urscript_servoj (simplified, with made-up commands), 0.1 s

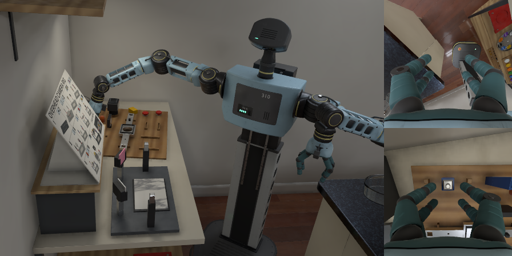R joints 56 103 -87 65 -75 52 -69, 263 -774 116, 13 -24 -96, -87 -50 0, 42, tips 19 -29 131, 19 30 131, -19 29 131, -19 -29 131. L joints 82 79 -61 126 -78 108 -41, 361 299 300, 0 0 -100, 0 -100 0, 60, tips 19 38 131, 19 -38 131, -19 -37 131, -19 38 131. Torso joints 730. Base. Camera 1510 353 978, -81 -37 -46, -46 89 9
right: servoj([0.9721, 1.8026, -1.5100, 1.1324, -1.3177, 0.8997, -1.2034])
right: rq_move(158)
right: set_thumb([0.019, -0.029, 0.131])
right: set_index([0.019, 0.030, 0.131])
right: set_middle([-0.019, 0.029, 0.131])
right: set_ring([-0.019, -0.029, 0.131])
left: servoj([1.4329, 1.3708, -1.0629, 2.2019, -1.3659, 1.8838, -0.7144])
left: rq_move(118)
left: set_thumb([0.019, 0.038, 0.131])
left: set_index([0.019, -0.038, 0.131])
left: set_middle([-0.019, -0.037, 0.131])
left: set_ring([-0.019, 0.038, 0.131])
set_torso([0.730])
set_base([0.000, 0.000, 0.0000])

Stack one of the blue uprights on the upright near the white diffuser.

right: servoj([0.9574, 1.7577, -1.5613, 1.0870, -1.2743, 0.8435, -1.2233])
right: rq_move(159)
left: rq_move(117)
left: set_thumb([0.019, 0.039, 0.131])
left: set_index([0.019, -0.037, 0.131])
left: set_middle([-0.019, -0.038, 0.131])
set_base([0.000, 0.000, 0.0001])
